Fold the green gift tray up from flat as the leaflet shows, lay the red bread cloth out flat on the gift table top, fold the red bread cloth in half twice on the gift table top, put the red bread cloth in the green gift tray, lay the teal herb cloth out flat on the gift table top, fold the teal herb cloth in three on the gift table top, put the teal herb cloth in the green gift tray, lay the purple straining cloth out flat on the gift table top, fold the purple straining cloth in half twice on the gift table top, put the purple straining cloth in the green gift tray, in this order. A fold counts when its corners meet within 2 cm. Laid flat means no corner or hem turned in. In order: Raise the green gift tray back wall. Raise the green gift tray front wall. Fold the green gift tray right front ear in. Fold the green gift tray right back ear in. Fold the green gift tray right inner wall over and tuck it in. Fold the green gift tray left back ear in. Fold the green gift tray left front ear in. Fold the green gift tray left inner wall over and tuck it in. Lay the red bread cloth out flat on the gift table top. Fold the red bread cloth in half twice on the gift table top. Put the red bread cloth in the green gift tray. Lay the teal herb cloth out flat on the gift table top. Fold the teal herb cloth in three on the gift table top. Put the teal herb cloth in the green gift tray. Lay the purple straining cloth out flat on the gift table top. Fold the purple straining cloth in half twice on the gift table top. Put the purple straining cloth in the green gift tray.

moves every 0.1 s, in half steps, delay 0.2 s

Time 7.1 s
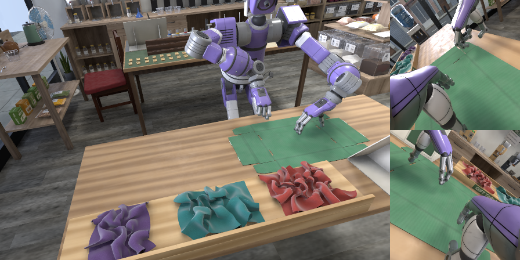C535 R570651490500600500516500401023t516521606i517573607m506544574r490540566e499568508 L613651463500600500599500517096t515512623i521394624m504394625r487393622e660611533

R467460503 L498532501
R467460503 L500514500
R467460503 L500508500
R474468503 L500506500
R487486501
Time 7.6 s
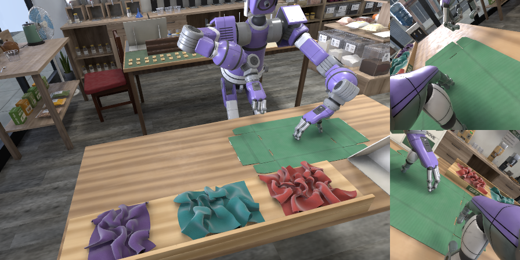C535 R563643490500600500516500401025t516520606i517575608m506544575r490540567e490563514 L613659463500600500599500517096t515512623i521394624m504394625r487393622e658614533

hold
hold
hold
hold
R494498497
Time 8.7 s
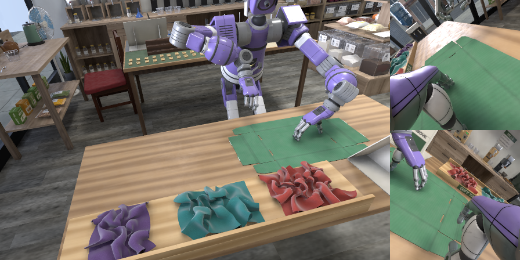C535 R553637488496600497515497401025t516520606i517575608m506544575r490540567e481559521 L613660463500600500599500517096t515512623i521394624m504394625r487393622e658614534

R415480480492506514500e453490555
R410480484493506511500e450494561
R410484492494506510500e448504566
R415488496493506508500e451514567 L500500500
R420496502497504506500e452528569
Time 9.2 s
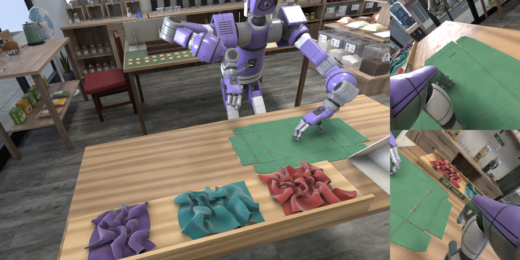C535 R534633482486599491511492401025t516520606i517575608m506544575r490540567e469556534 L613660463500600500599500517096t515512623i521394624m504394625r487393622e658614534

R432502506498500504500e456538569
R449510511498496501500e462552563
R468518513499494498500e467566556
R486524512499494494500e477576545
R500536512501498490500e485592534
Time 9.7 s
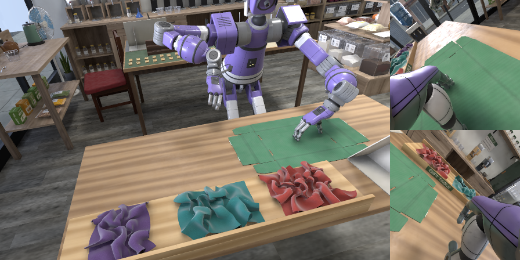C535 R512632483482598487510489401025t516520606i517575608m506544575r490540567e457566553 L613660463499600500599500517096t515512623i521394624m504394625r487393622e658614534

R510546513505506488500e499608522
R524558514510514485500e510616506
R550558511511516482500e526618485
R569558511513514483500e539614471 L500504500500502500500
R586542509513506486500e550600458
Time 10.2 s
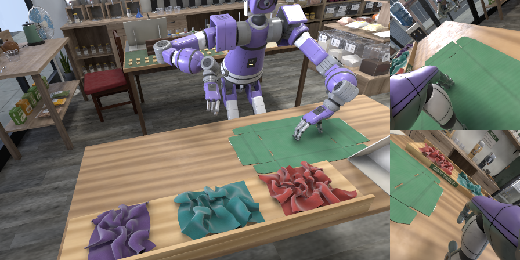C535 R512640486490599489508490401025t516520606i517575608m506544575r490540567e454591561 L613659463500600500599500517096t515512623i521394624m504394625r487393622e658614534

R599530508510498490500e559586446
R606520508508494493500e566574437
R609510509506490494500e571558434
R603498510503488498500e568540438
R599492512502486499500e570528437
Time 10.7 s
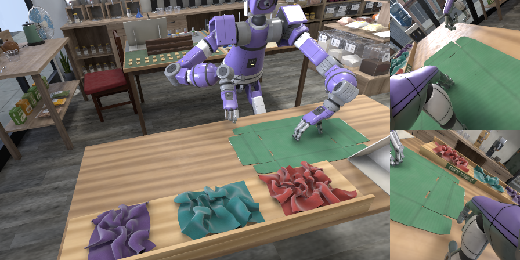C535 R537653489503600501502501400025t516520606i517575608m506544575r490540567e469617548 L613660463500600500599500516096t515512623i521394624m504394625r487393622e658614534

R586488513498486501500e563518445
R571486512498488504500e557512451
R559486510498490504500e549504461
R547488510498490504500e539500468
R534490508497492502500e528498477
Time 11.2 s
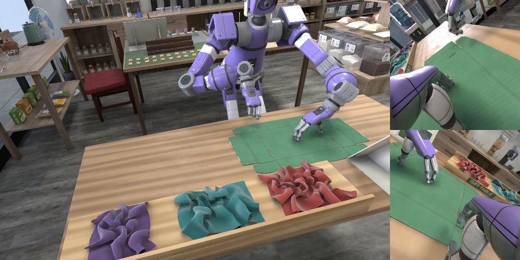C535 R561651492502600502514501401025t516520606i517575608m506544575r490540567e486624533 L613660463500600500599500516096t515512623i521394624m504394625r487393622e658614533

R521494504498496501500
R508496502
R503498501
hold
hold
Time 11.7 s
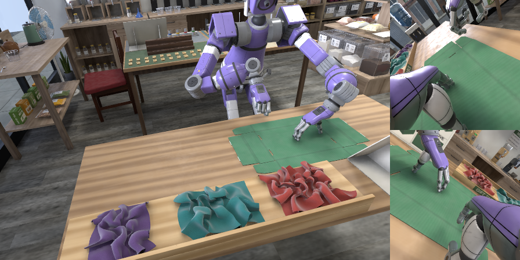C535 R569648494500600500519500402025t516520606i517575608m506544575r490540567e493624527 L613660463499600500599501516096t515512623i521394624m504394625r487393622e658614534

R500504500
R499524498490500499500 L500502500
R499544498482500497500 L500504500
R498534501
hold
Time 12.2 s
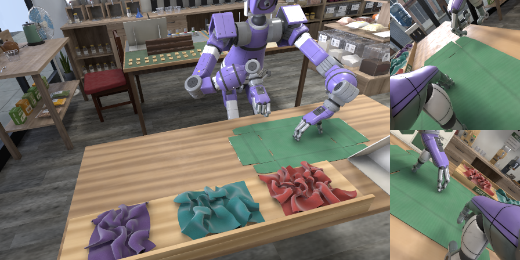C535 R570650493500600497519497402025t516520606i517575608m506544575r490540567e493625528 L613660463499600500599501516096t515512623i521394624m504394625r487393622e658614534

R499502498
hold
R500504500
R500518500 L500506500
R499532498 L500508500
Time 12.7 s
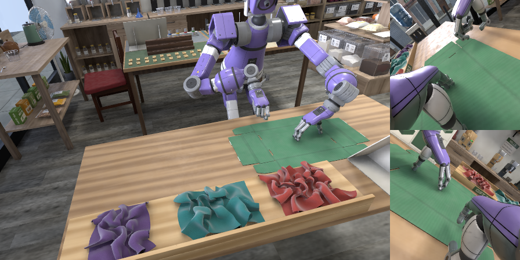C535 R569655493502600492519492402025t516520606i517575608m506544575r490540567e491627532 L613660463499600500599501516096t515512623i521394624m504394625r487393622e658614534

R499526498
hold
hold
hold
R501508497
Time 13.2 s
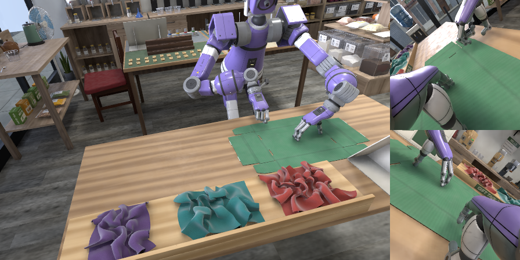C535 R569660493502600492519492402025t516520606i517575608m506544575r490540567e490628534 L613660463498600499599502516096t515512623i521394624m504394625r487393622e658614534

R502516496 Lm500499501
R501520495
R501518495 L500508500
R500514496e496498500
R501510497
hold
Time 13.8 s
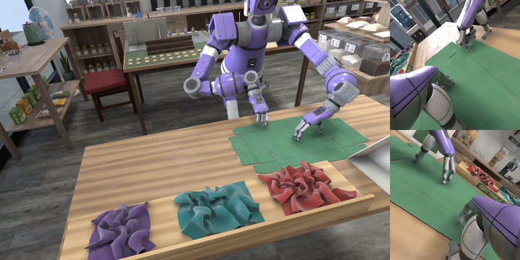C535 R570663492502600492519492402025t516520606i517575608m506544575r490540567e490630535 L613660463498600499599502516096t515512623i521394624m504394625r487393622e658614534

hold
hold
R500500496
R500500493
R501500490
R501502490
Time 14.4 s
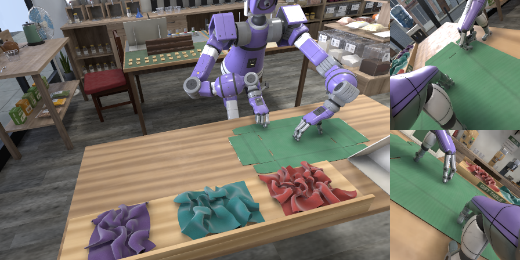C535 R570664492502600492519492402025t516520606i517575608m506544575r490540567e490629534 L613660463498600499599502516096t515512623i521394624m504394625r487393622e658615534

R501502490
R502500492
hold
R500500496
hold
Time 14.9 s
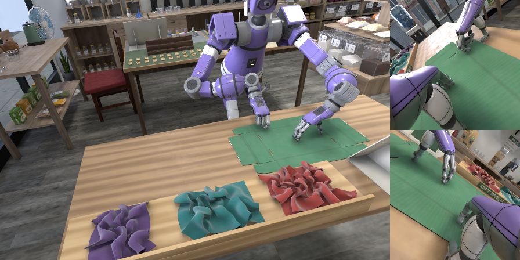C535 R570665490502600492519492402025t516519607i517575608m506544575r490540567e491629534 L613660463498600499599502516096t515512623i521394624m504394625r487393622e658615534

Lm499499500
hold
R500498496
hold
R501494495t500502499
R502492496 Lm501500501
R502490496
R501492497 Lm501501501
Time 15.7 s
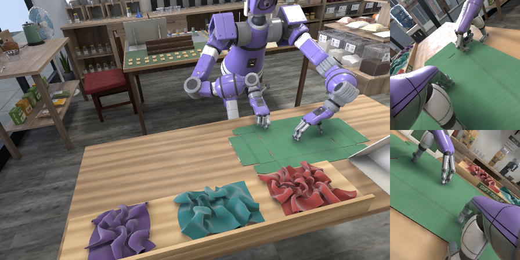C535 R570664489502600492519492402026t516519607i517575608m506544575r490540567e491629533 L613660463498600499599502516096t515512623i521394624m503392625r487393622e658615534

R501490497t500499500
R501490497 Lm501502501
R501494497
hold
R500500500 Lm501503501
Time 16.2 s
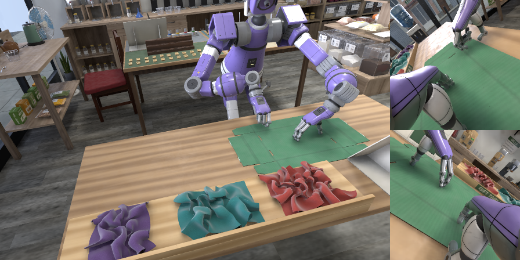C535 R570661488502600492519492402024t516520606i517575608m506544575r490540567e491628532 L613660463498600499599502516096t515512623i521394624m503392625r487393622e658615534

hold
R503500501
R519504510
R539508519 L501510502m502504501
R549510525
R545508523498500501500e542516492
R529510514e525508495
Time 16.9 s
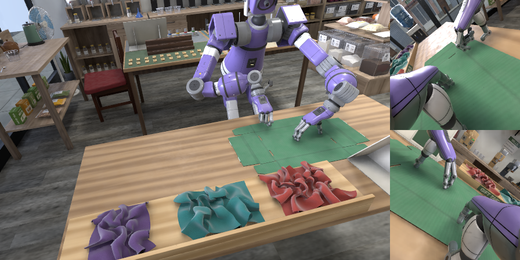C535 R575662490502600492519492402025t516519606i517575608m506544575r490540567e495630532 L613660463498600499599502516096t515513623i521394624m504393625r487393622e658615534

R511512503e507504500 L501512502
R502512499e498504504 Lm502505501
R500512500 Lt500499500
hold
Rt501500500
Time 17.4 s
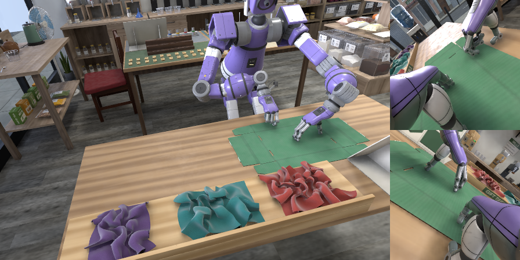C535 R581664493501600491519491402025t516519606i517575608m506544575r490540567e501633531 L613660463498600499599502516096t515513623i521394624m504393625r487393622e658614534

Lm501505501
Rt501500501
Ri499500500 Lt500498501
hold
R499504498 Lt500497501m502506502
R500504496t501499501
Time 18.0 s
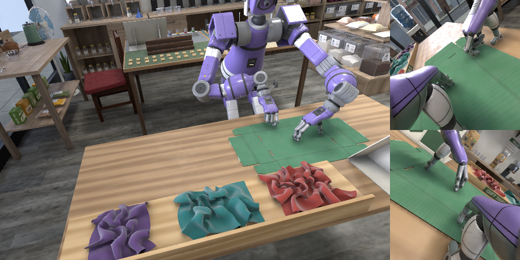C535 R581665493501600491519491402024t516520606i516575608m506544575r490540567e501633531 L613660463498600499599502516096t515513623i521394624m504393625r487393622e658615534

R500504491
R501506490 Lt500497500
R502506487
R502506487t500500501
R500506488 Lt501497501
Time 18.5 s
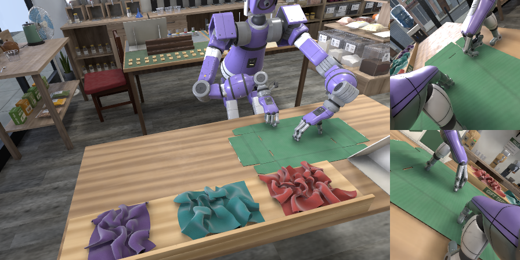C535 R581665492501600492519491402025t517519606i516575608m506544575r490540567e501633531 L613660463498600499599502516096t515511623i521394624m504393625r487393622e658614534

Lt501497501m502507502
Lt501496501
Rt500501500
Lt500498500
Lt500499500
Rt500502500
Lt500498501
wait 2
Lt500499500m502507501
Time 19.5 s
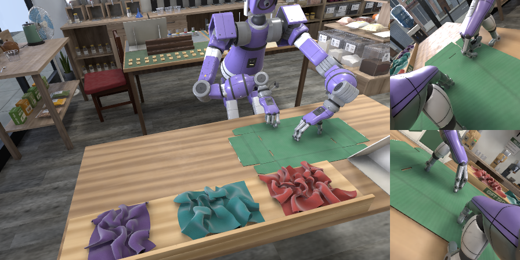C535 R581665491501600492519492402026t517518606i516575608m506544575r490540567e502633530 L613660463498600499599502516096t516509623i521394624m504393625r487393622e658615534

hold
Rt501503500
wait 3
Rt501503500
Rt502503500
hold
R500502496
R500498496t502504500
R501494495
R501492495t502504499
R501490495
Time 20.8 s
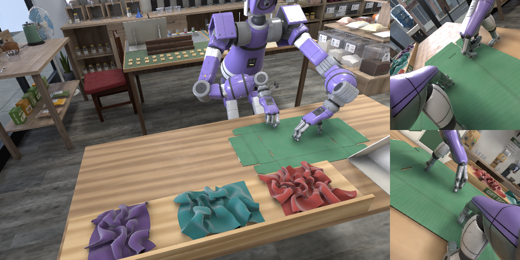C535 R581665491501600492519492402026t518518607i516575608m506544575r490540567e502633530 L613660463498600499599502516096t516509623i521394624m504394625r487393622e658614534

R501488495 Lm501507502
Rt501505498
hold
Rt499505498
Rt497499500 Lm501506501
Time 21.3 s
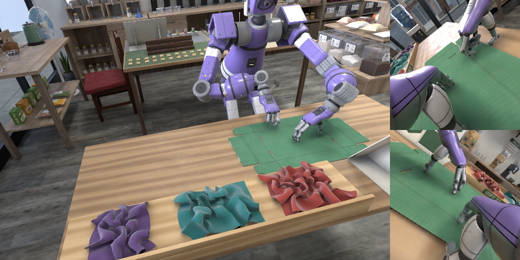C535 R581663491501600491519491402026t519518607i516575608m506544575r490540567e502632530 L613660463498600499599502516096t516509623i521394624m504394625r487393622e658614534

Rt497497501
hold
hold
hold
R492474486
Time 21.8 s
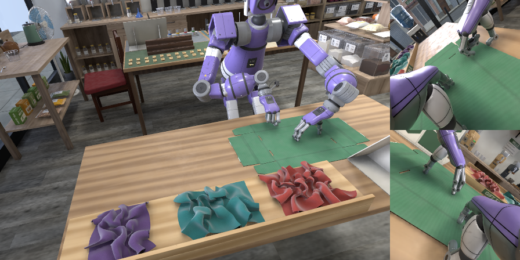C535 R581662490501600491519491402024t517520606i516575608m506544575r490540567e502632530 L613660463498600499599502516096t516508623i521394624m504394625r487393622e658614534

R485450478 Lm500505502
R488462484
hold
Lm500505501
hold
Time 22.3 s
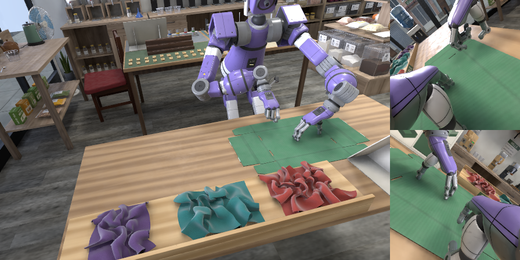C535 R579655487501600491519491402024t517520606i516575608m506544575r490540567e501629527 L613660463498600499599502516096t516508623i521394624m504394626r487393622e658614534

hold
hold
hold
R501502497
hold
Lm501504501
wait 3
Rt500498503i500502504m500500502
Rt501492511i500510513m499502517r500498509
Rt501482517i501522517m498521540r499507535
Rt499474514i504523512m498544545r497534552
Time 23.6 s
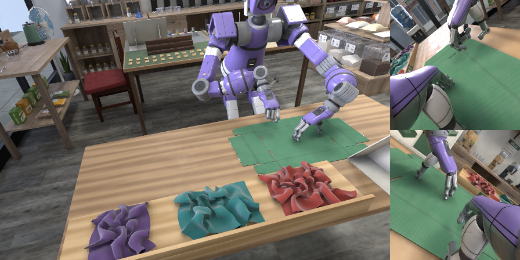C535 R579656487501600491519491402026t517519608i516576610m506543576r490540567e501629527 L613660463498600499599502516096t516508623i521394624m504394625r487393622e658614534

Rt499478506i505518503m499554532r498561544
Rt498486500i504507500m500542512r499554521
Ri502504499m500523501r499534503
Rm500510499r500515498
hold
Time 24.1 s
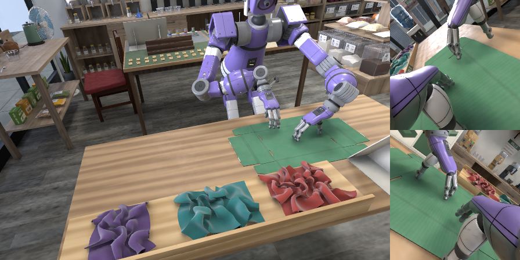C535 R579656487501600491519491402096t516489624i521604625m504600626r488596624e501629527 L613660463498600499599502516096t516508623i521394624m504394625r487393622e658614534

R501504497
R503514494
R504524491
R504520491
R501512495e496498498
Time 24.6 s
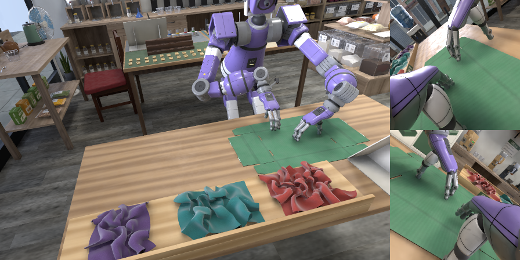C535 R580657486501600491519491402096t515488623i521606624m504606625r488606622e501630527 L613660463498600499599502516096t516508623i521394624m504394625r487393622e658614534

R501508497 Lm500503502
R499508498
hold
hold
Lm500503501
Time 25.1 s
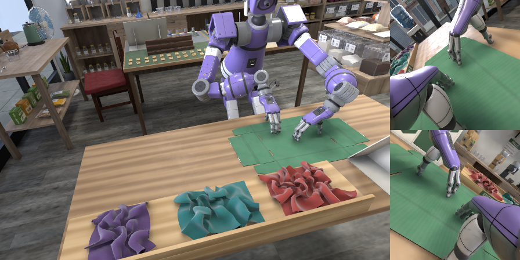C535 R580660486501600491519491402096t515488623i521606624m504606625r488606622e501630528 L613660463498600499599502516096t516508623i521394624m504394626r487393622e658615534

Rt500499500
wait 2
R501504497t499500500 Lm501503500
R501502495
R502502492
R501502490
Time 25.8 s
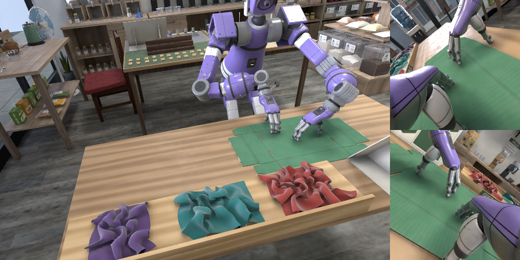C535 R580660485501600492519491402096t515487623i521606624m504606625r488606622e501630528 L613660463498600499599502516096t516508623i521394624m504394626r487393622e658615534

R500502491
R500502493
R501502495t500503501
hold
Lm500504502
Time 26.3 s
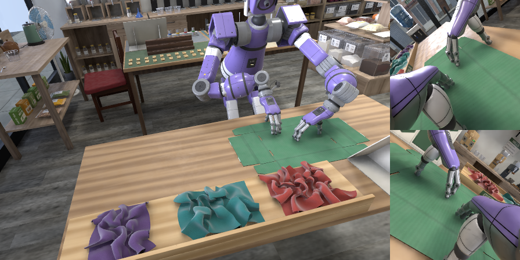C535 R580660484501600492519492402096t515486622i521606624m504606625r488606622e502630527 L613660463498600499599502516096t516508623i521394624m504393625r487393622e658615534

Rt501503501
Rt501503501
Rt501503501
Rt501503501
hold
Rt501504501
Lm501503501
R501502497
Rt501503501
R501500497
R501496497
R501494497
R501492497t501503501
